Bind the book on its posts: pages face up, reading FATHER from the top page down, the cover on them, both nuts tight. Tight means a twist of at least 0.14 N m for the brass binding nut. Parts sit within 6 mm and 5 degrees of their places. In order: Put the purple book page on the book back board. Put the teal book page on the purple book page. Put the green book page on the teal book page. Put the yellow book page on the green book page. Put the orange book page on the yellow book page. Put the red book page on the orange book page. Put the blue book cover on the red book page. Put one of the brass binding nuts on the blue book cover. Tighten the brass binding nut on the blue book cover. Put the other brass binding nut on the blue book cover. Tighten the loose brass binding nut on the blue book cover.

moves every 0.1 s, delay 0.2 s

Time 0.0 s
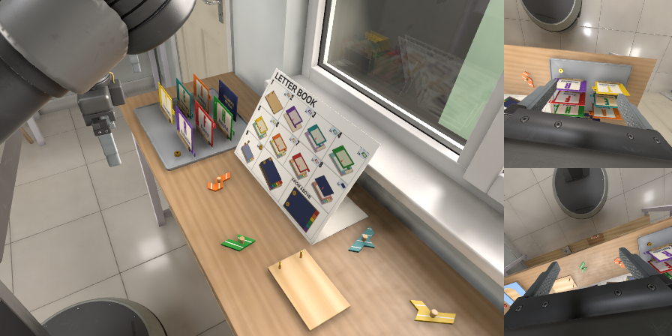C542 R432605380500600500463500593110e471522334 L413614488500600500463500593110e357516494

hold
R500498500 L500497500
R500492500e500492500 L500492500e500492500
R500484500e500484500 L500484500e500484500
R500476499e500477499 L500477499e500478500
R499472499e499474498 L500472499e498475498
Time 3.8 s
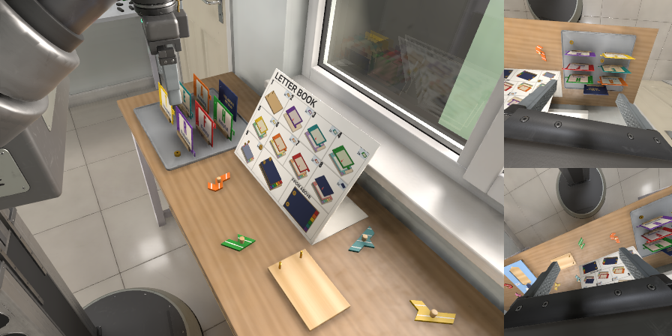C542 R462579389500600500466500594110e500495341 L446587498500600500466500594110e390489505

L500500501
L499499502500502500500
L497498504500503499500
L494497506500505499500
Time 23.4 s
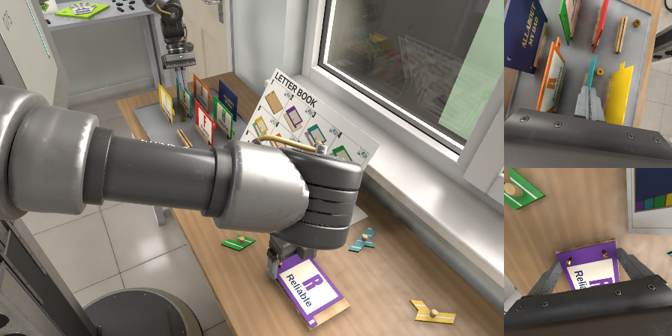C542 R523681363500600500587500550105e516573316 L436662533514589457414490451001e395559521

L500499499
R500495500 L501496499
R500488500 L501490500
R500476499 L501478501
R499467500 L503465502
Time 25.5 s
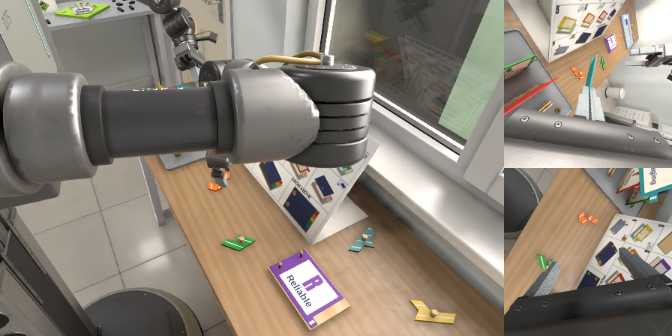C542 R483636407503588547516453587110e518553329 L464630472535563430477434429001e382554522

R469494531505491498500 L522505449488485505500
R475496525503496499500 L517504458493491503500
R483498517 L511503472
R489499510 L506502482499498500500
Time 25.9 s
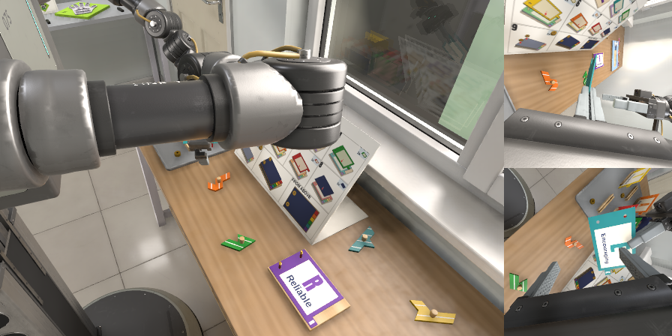C542 R468632422496583556495444582110e514556341 L474632448548553430501420441001e390564520

R495499504 L503500492499499500500
hold
L500500499
R500500500
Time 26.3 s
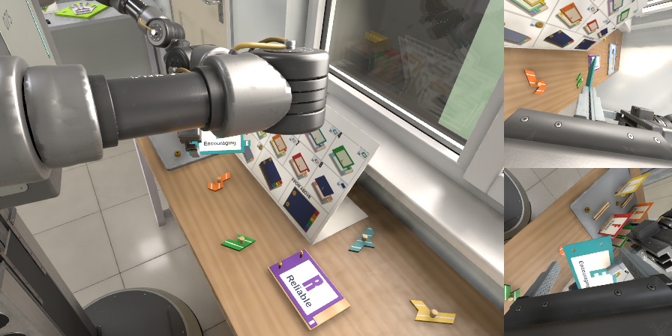C542 R463632428496582557494443582110e511556347 L477633440550551430505418443001e395568519

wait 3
R499505503
R499510507
R498514509
R498513510
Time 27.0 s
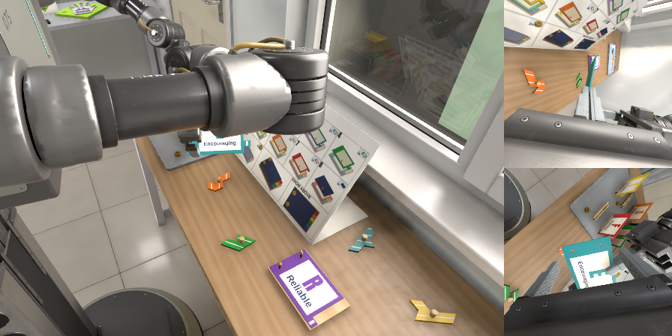C542 R463632428496582557494443582110e511557347 L477633440550551430505418443001e395568519

R499511508
R500508505500500500485
R500504502
R500501501
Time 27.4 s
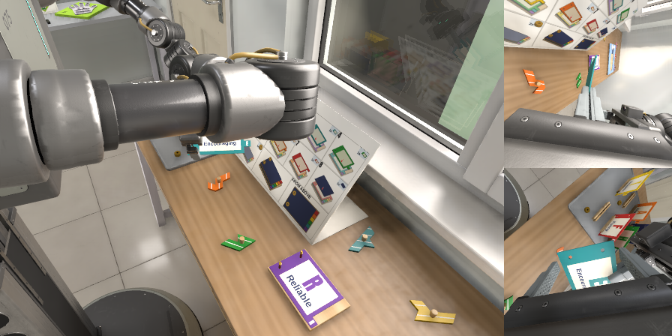C542 R462638432496582557494443582110e508561350 L477633440550551430505418443001e395568519

hold
L500499500500500500517
hold
R500500500500500500490
hold
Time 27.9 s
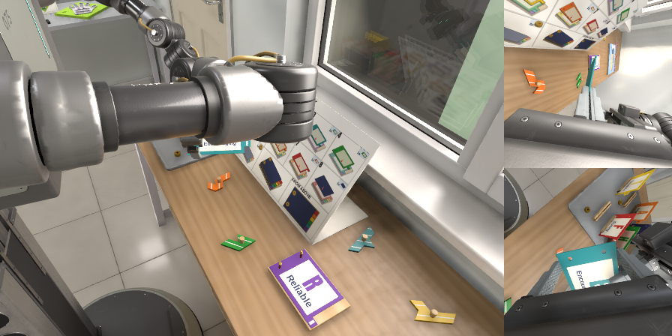C542 R462639432496582557494443582101e508562350 L477633440550551430505418443001e395568519

hold
L500498503
R501500499 L499494508e497491503
R505500494499503500500 L499489517501501499500
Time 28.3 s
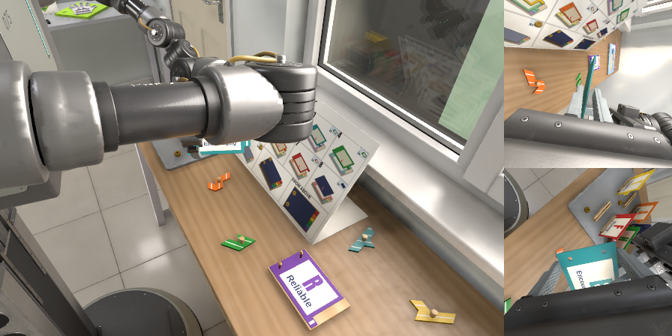C542 R462639433496582557494443582101e508562350 L477633440550551430505418443018e395568519

R511500487497506501500 L498486525503503499508
R523502474494512503500 L498488532507509497500
R536504461491517505500 L499492538512516494500
R545505451488522507500 L500498542516522491500
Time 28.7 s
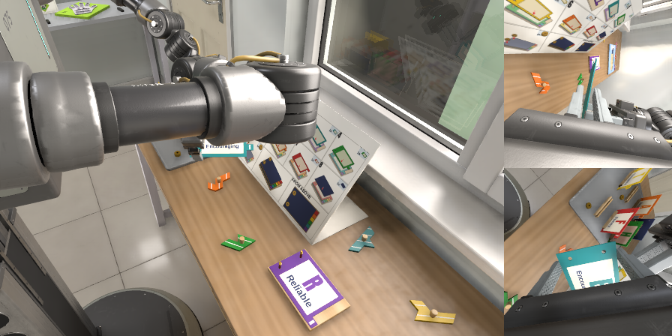C542 R465639429498583555499445583101e509562349 L476629448548553430502419441018e392563520

R549506446487524507500 L500503545519525490500
R549508445487525507500 L499507546521527490500
R547510445486524507500 L499509547521528490500
R547511446486524507500 L499511547521528489500e526481497
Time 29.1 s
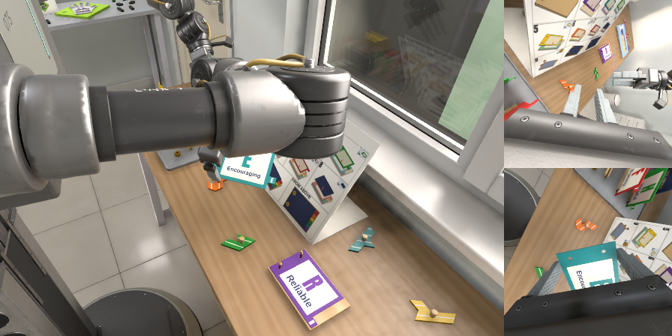C542 R483641409505591541530460586101e515557337 L476628466534563431473436428026e393556521

R547512446486525506500 L499515546521528489500
R547514445487525507500 L500521545522528489500
R545517446487524507500 L500525542521527490500
R543521449487523506500e502503480 L500529536519524491500
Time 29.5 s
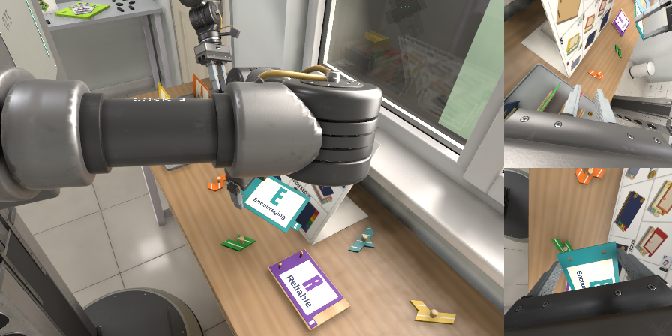C542 R502646388507598521562480576101e519554323 L476633484521578441437464431026e402550520

R538524455488521505500e500507486 L500532529516520493500
R528524465492516504500e500509492 L500531520510513495500
R519523476495510502500e499511494 L500527512505506498500
R511517487 L499520506
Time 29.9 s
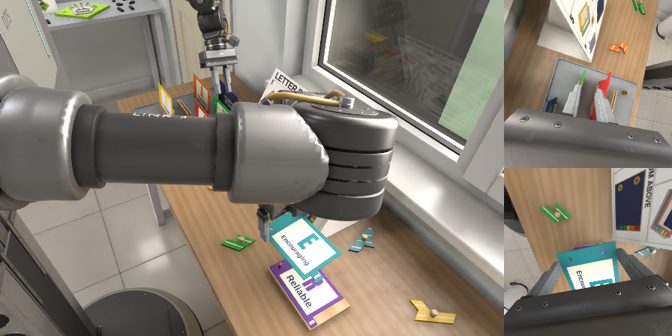C542 R519654368501600503583497555101e520556313 L476645498514588455415487448026e412548518

R506510494499501500500 L500512503
L499506501501500500500
R500501499 L500502500
hold
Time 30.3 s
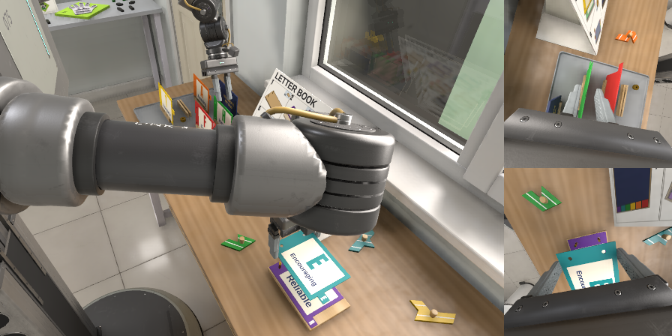C542 R523661363500600500587500550101e520559311 L476652500514589457414489451026e415552516

hold
R500500500
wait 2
R500506500 L500502500
R500512500 L500505499
R500520501 L499509499
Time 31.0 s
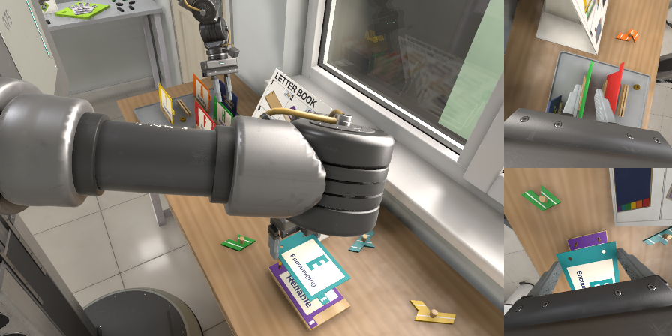C542 R523661363500600500587500550101e520560311 L476652500514589457414490451026e415553516

R500525501501500500500 L499512499
R500525501 L499513500
R499521500 L499512499500500499500
R500516500 L498511499
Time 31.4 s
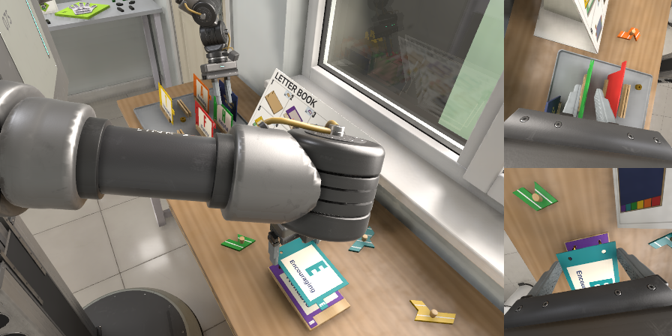C542 R523668363500600500587500550101e519565313 L475656500513589457414489451026e416555516

R500512499 L498511499
R500508500 L500508500
R500505500 L500505500
R500503500 L500501500
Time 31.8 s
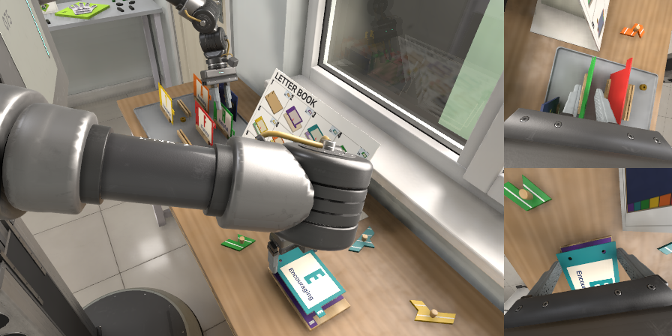C542 R523675363500600500587500550101e517570314 L475660500514589457413490451026e417558515

hold
hold
hold
R500503500 L500500500500500500474
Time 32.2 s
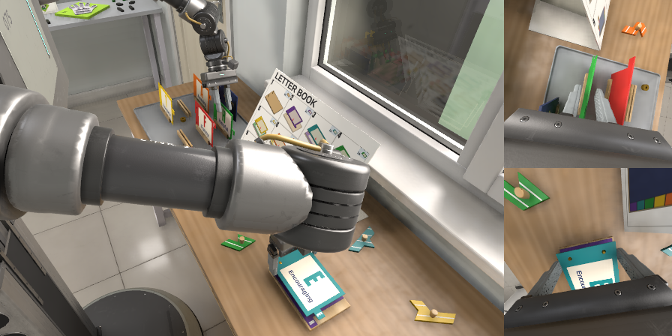C542 R523677363500600500587500550101e517571314 L475662500514589457414490451026e417558515

R500507500
R500510500
R500509500500500500514
R500506500
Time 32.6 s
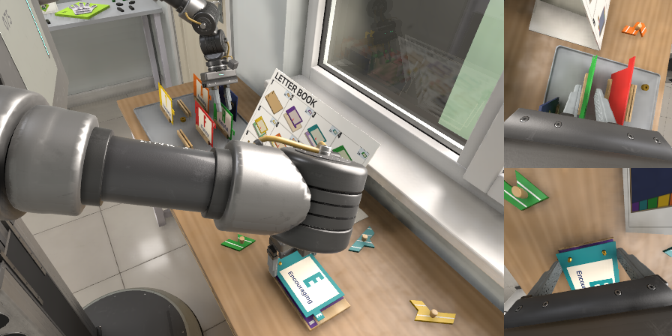C542 R523679363500600500586500550101e517572315 L475662500514589457414490451018e417558515

hold
hold
R500499499 L500499500
R500494499 L500496500
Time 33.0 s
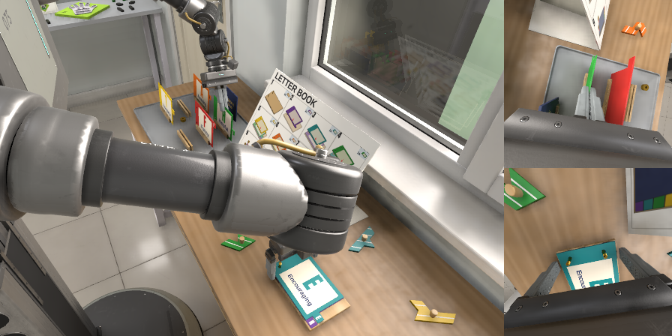C542 R523681364500600500587500550110e516573316 L475662500514589457414490451001e417558515

R500487500 L501492500
R500475500 L502483501
R499464501 L502474501
R496455506503495498500 L503462502
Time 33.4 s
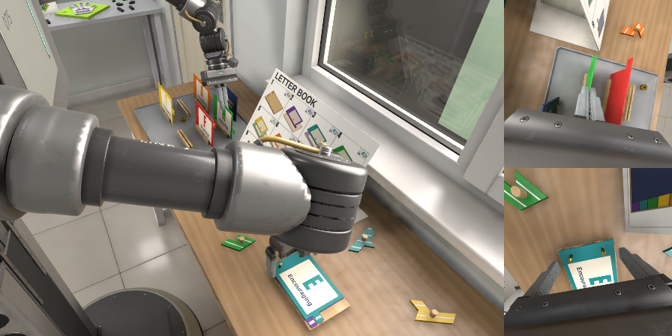C542 R523677363500600501587500550110e517572315 L475660500514589457414490451001e417558515

R490453511505490497500 L504455501500499500500
R481454521508484496500 L504450497497496502500
R472457531510479495500 L503451489494492504500
R464463540512476494500 L501461475488485506500
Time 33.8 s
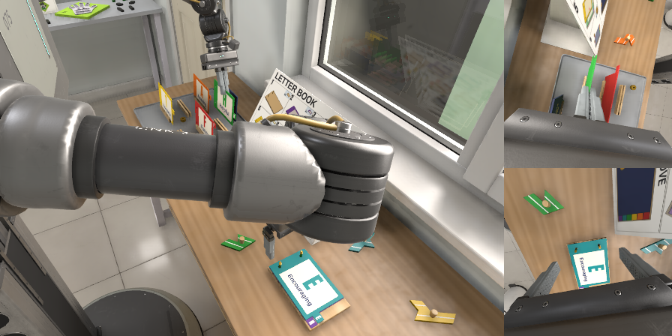C542 R521660367503600506582495558110e520561310 L477644500515589457414490450001e413549517

R460469544513475493500 L500474460482478509500
R457474547513475493500 L499487450479473511500e480511506
R456476548513476494500 L499495444477471512500
R455479548513476494500 L499501442477470512500
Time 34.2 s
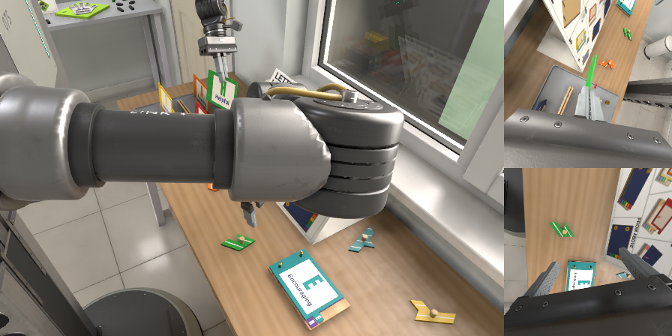C542 R506645383507597524557476579110e520554312 L477630489518582445430472434001e408545519

R455482548513476494500e495501529 L500504443477470511500
R454485548513475493500 L500505443477470511500
R454486548512476493500 L500506444477470511500
R455488546511478494500 L500506448479472510500
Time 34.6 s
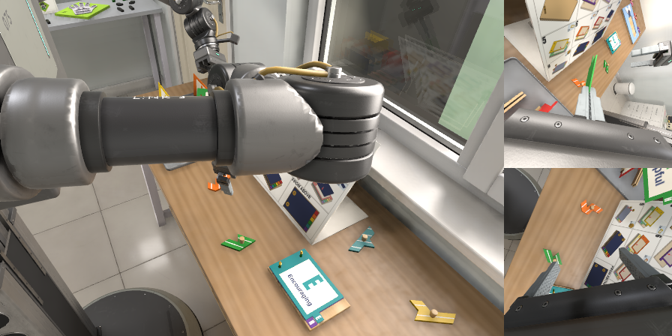C542 R488637402504590543525458587110e519553323 L477630466531567432467441426001e399554521

R458489543510482496500 L500505454482476509500
R465493535507488497500 L500504465487484505500
R472496528504494499500 L500503474493492502500
R480498520 L500502484497497501500
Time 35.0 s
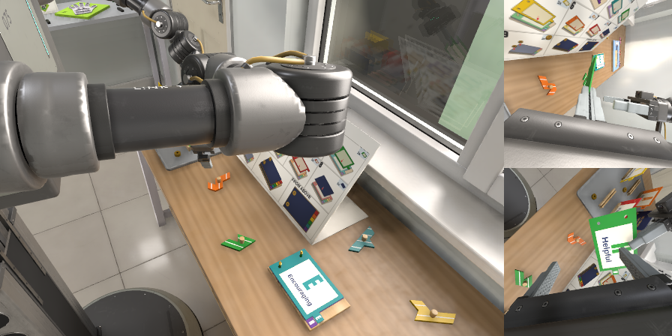C542 R471632420497583556497444583110e515556336 L477632446547554430501420439001e394564520

R488498512 L499501491
R495499505500500500500 L499501495
L500500497
R500500499
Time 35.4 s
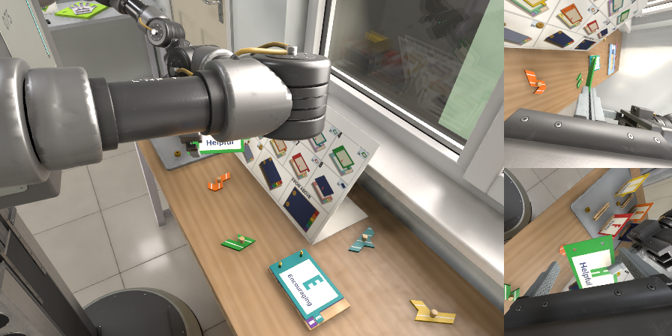C542 R463632428495582557494443582110e511558346 L477633440550551430505418443001e394568519

hold
hold
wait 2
R499505503501500499500
R499510507
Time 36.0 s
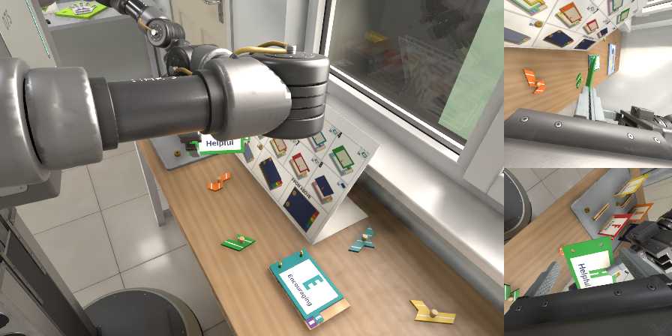C542 R463632428495582557494443582110e511558346 L477633440550551430505418443001e395568519

R498514509
R499513509
R499511507
R500508505501500500485
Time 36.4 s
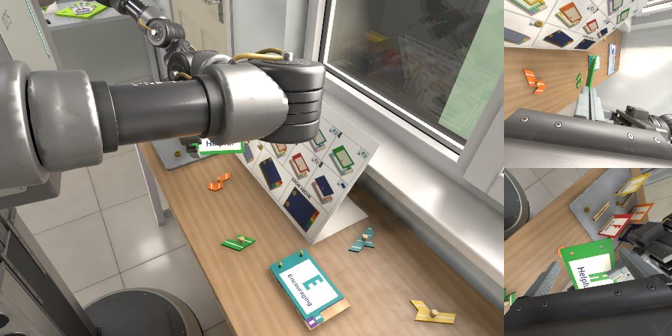C542 R463635430496582558493442581110e510561348 L477633440550551430505418443001e395568519

R499504503
R500502501
hold
L500500500500500500517
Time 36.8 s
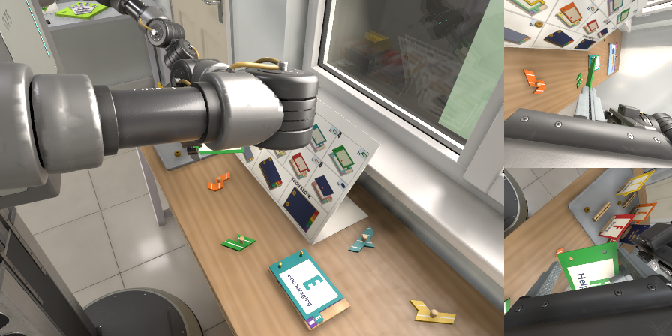C542 R462638432496581558493442581102e508564349 L477633440550552430505418443001e395568519

hold
R500500500500500500490
hold
hold
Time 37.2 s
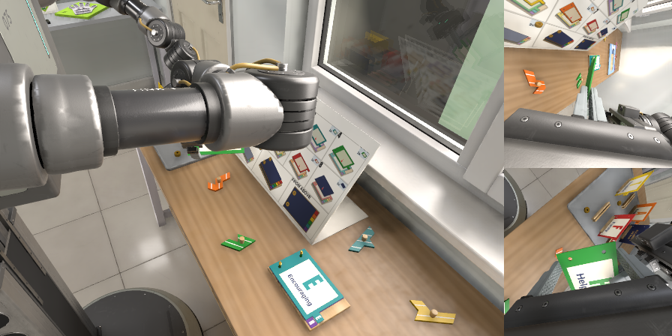C542 R462639432496581558493442581101e508564349 L477633440550551430505418443018e395568519

hold
L499499501
L499496505
R501499498 L498492511
R505500494498503500500 L494487523502503499500
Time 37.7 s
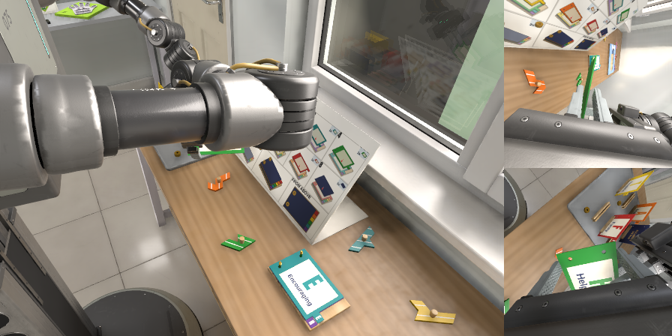C542 R462639432496581558493441581101e508564349 L477633441550552430505418443018e394568519

R511501487497506501500 L488485535505506497508
R524502474494512503500 L477489546510512495500e475473507
R536503461490518505500 L466495552514518493500e474472506
R544505451488522507500 L460500555516522492500
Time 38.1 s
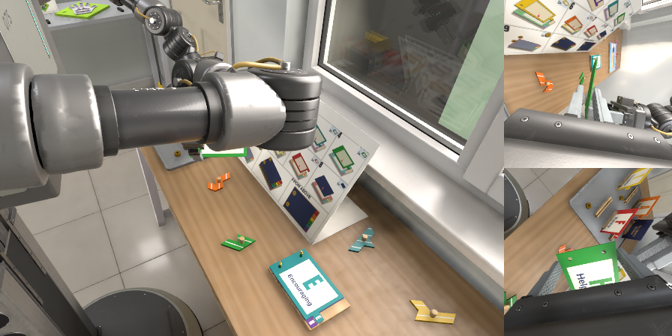C542 R466639429498583556499444583101e509563348 L473628451547553430499421439018e389563520

R547506447487524507500 L458503557517524491500
R549508445486525507500 L457506558518525491500
R548509446486525507500 L457507558518525491500
R548511445486525507500e510489467 L457509559519525491500
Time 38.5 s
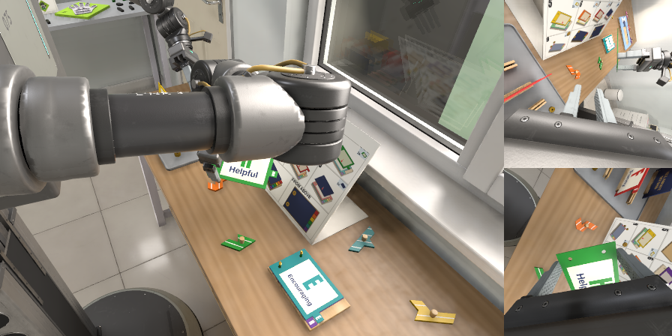C542 R483641410506591542530459586101e515559336 L458628474534564431470438427026e378553522

R547513445486525507500e508492468 L457512559519525491500
R546514446487524507500e506495469 L458516557519525491500
R545517447487524507500 L460520557518525491500
R543521449487523507500 L462526555518524492500
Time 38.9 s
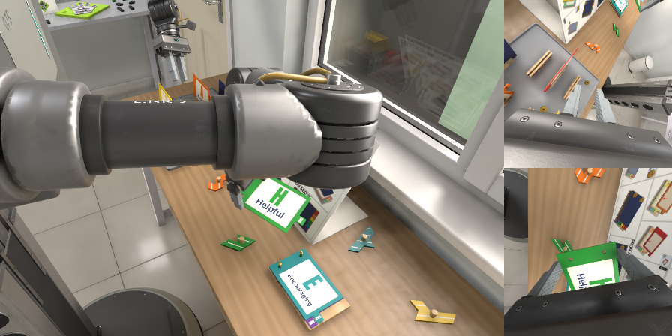C542 R502645388507597521562479576101e519555322 L440632498522577440439463430026e371549522

R538524454488521506500 L466531550516521493500
R529525466491516504500 L473534538512516495500
R520523476495510502500 L481534527508510497500
R511517487 L489527515505505499500
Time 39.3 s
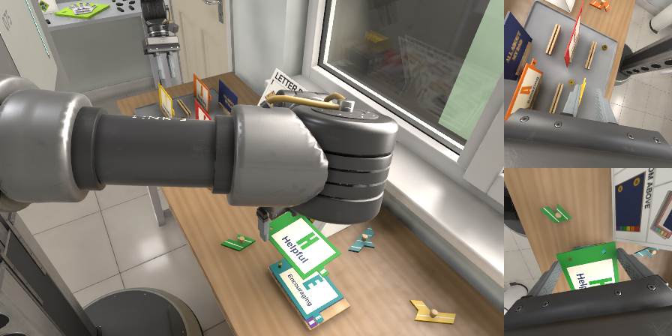C542 R520655367501600502585499553101e520558312 L425644520515588454416487448026e370550522

R506511493499501500500 L494518508
R502505498 L498508503
hold
L500500500
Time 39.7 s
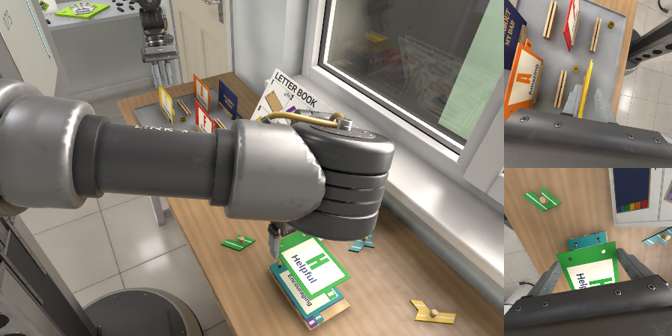C542 R523661363500600500587500550101e520561311 L422652524514589457413490451026e372552522

hold
hold
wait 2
R500506500 L500503499
R500513500501500499500 L499506499
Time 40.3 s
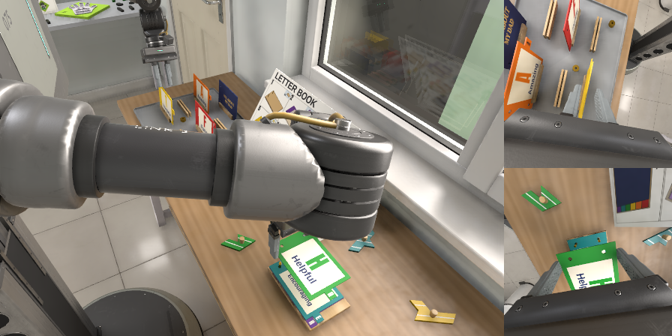C542 R523661363500600500586500550101e520561311 L422652524514589457414490451026e372552522

R500521500 L499509499
R500524500 L499511499
R500524500500500499500 L499512499
R500521500 L498512500
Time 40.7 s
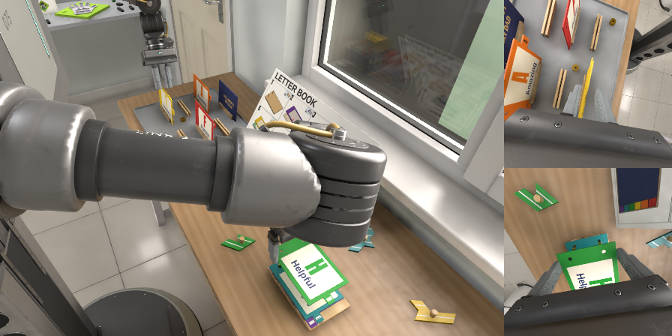C542 R523667363501600500586499550101e519564311 L422655524514589457413490451026e373553522

R500517500 L498512499
R500512500 L498511499500500499500
R500508500 L499508499
R500505500 L500504500
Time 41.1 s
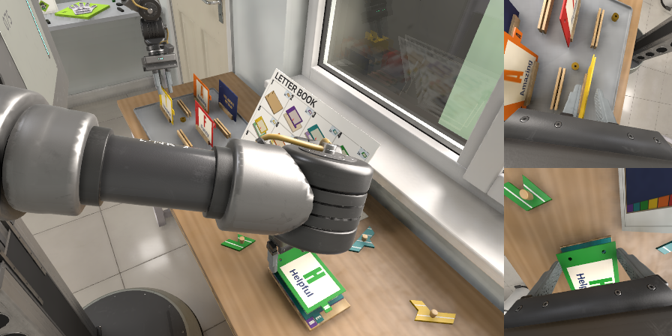C542 R523675364501600500586499550101e517570313 L421660524514589457413490451026e375555522

hold
hold
hold
R500503500 L499500500500500500474
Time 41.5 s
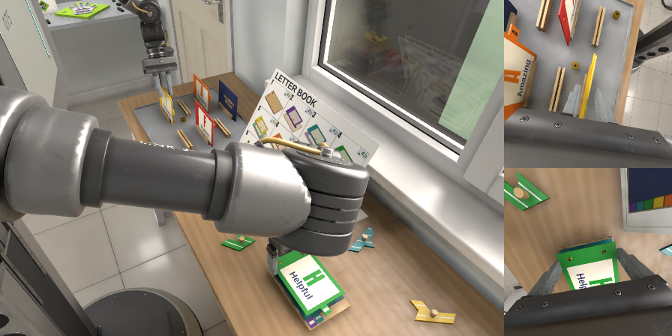C542 R523677364501600500586499550101e517572314 L421662524514589457413490451026e375556522

R500506499
R499508499 L500500500
R499508500500500500514
hold
R500502500
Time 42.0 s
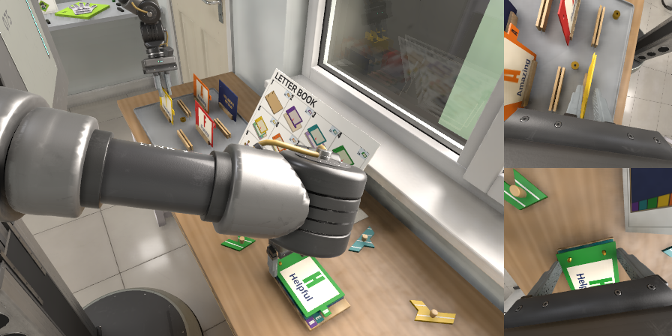C542 R523679363501600500586499550101e516573314 L421662524514589457413490451012e375556522

hold
hold
hold
hold
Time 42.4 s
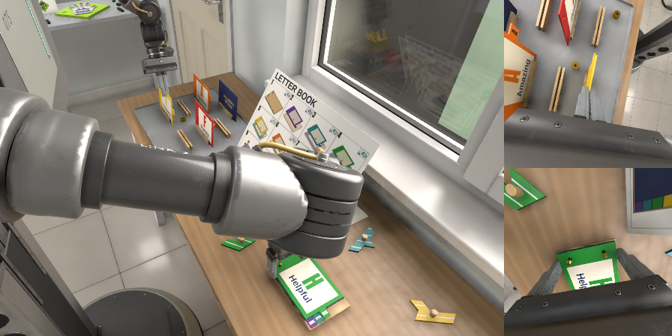C542 R523680363501600500586499550101e516574315 L421662524514589457413490451001e375556522

hold
R500499500
R500494500 L500496500
R500488500 L501490500
R501477500 L502478501
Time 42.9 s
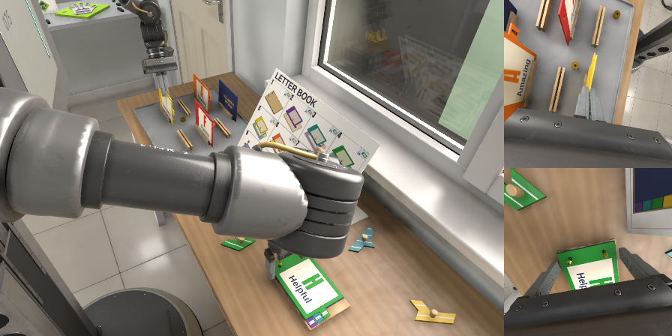C542 R523680364501600500586499550110e516574315 L421662524514589457413490451001e375556522

R499468500501499500500 L503466501
R497460503502496499500 L505452501499499500500
R493458507504493498500 L506444498498498501500
R486457517507487497500 L512445488495494503500
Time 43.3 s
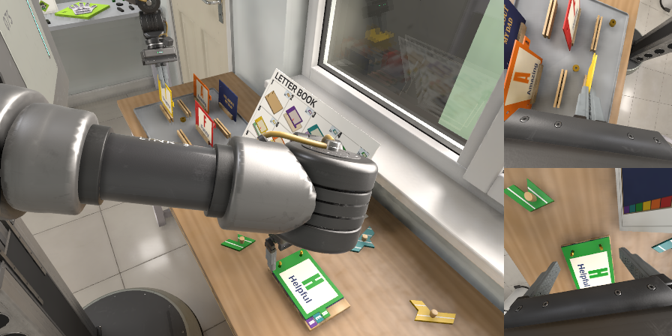C542 R523670364502600501586498551110e518568312 L422651524514589457414490451001e372553522

R478460525509482496500 L518453475491489505500
R471464533510479495500 L527467460487483507500e501493502
R467470538511478494500 L532481449484480508500e504497501
R463474541511478494500 L535492442482478509500e507501502
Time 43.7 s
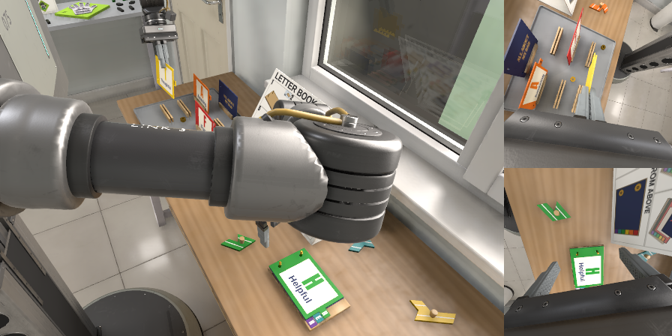C542 R516653371506599512574488566110e520558309 L428631518516586452420482442001e367547522

R461478542511478495500 L536498440482478509500
R461480542511478495500e498496522 L537501440482478509500
R460482543512478495500e497499523 L537503440482477508500
R459483543512478494500e496502525 L538504440482477508500
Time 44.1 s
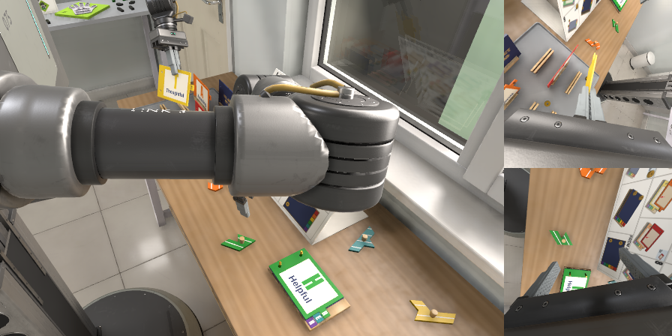C542 R501643388507595529549471582110e520554314 L442628495522576439444459429001e370547522

R459485543511478494500e495505527 L537505441483477508500
R458486543511478495500e493506528 L538505441483477508500
R459489542511479495500 L537506443483477508500
R460491540510482496500 L537506444483478508500
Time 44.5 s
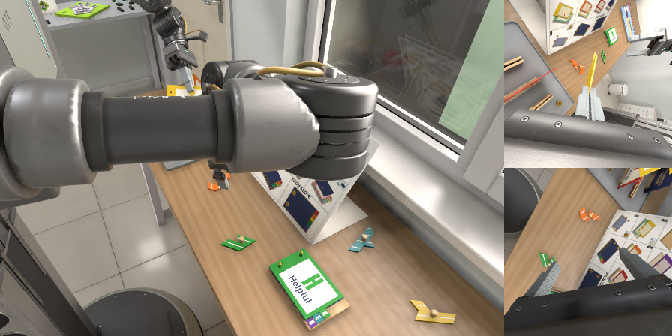C542 R483635408502588547515453587110e518555328 L459630469536563431477434429001e378554522

R464492537508485496500 L535506446485480507500
R470494530505491498500 L529505454489485505500
R475496524503496499500 L524504463493491503500
R483498517 L516503475
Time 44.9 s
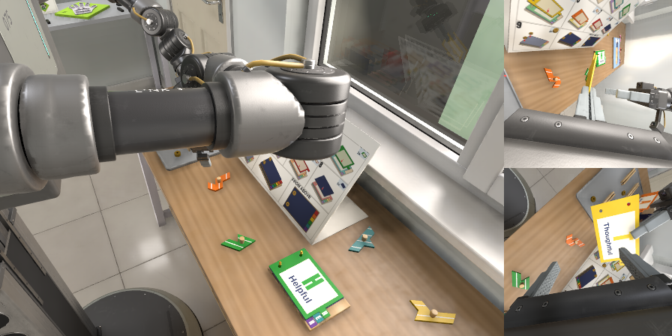C542 R470632421496583556495444583110e515558337 L471632450547554430500421439001e386561521

R489499510 L510502484499498500500
R495500504 L504501492e507501499
L501500497
hold
